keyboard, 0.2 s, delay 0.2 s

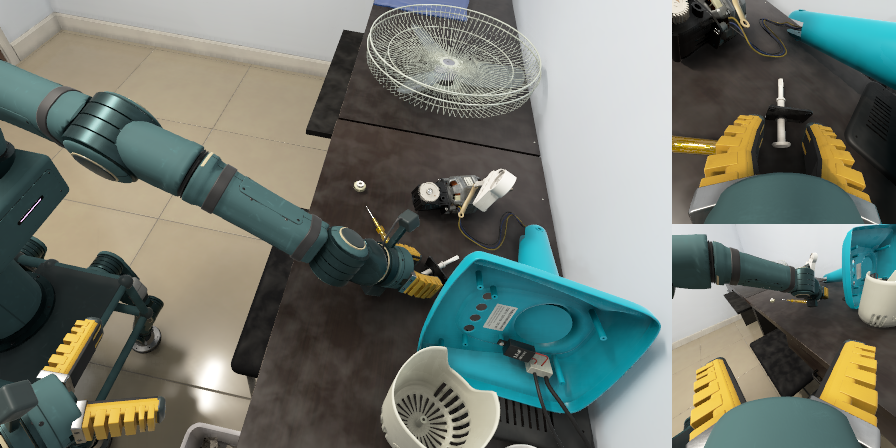R -194 473 156, 64 25 72, 74 3 -67, 87. L 198 599 369, 79 56 24, 38 -16 -91, 43. Camera 1375, 6 79 61, 100 -8 0

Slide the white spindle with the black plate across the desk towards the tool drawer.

L> x2
